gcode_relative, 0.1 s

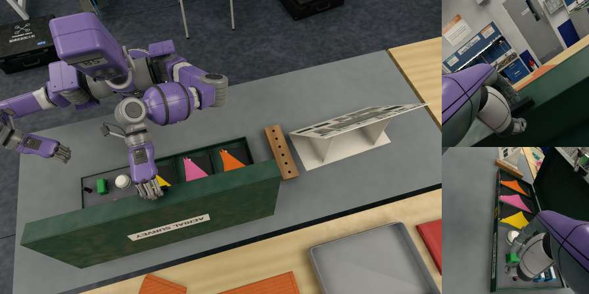R 358 -257 212, 0 0 -100, 42 91 0, 18, tips 15 30 124, 21 63 125, 4 63 125, -13 63 122. L 617 67 348, 40 0 -92, -92 0 -40, 25, tips 15 -27 124, 21 -67 125, 4 -67 126, -13 -66 121. Base. Camera 816 234 1022, -37 8 -93, 27 96 -2

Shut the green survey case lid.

T1 G91 G1 X0.0 Y0.0 Z0.0 A0.0 B0.0 C0.0 S17.7
T2 G91 G1 X5.8 Y1.6 Z-0.4 A0.0 B0.0 C0.0 S25.0
M100 (base) -5.9 -2.0 0.0
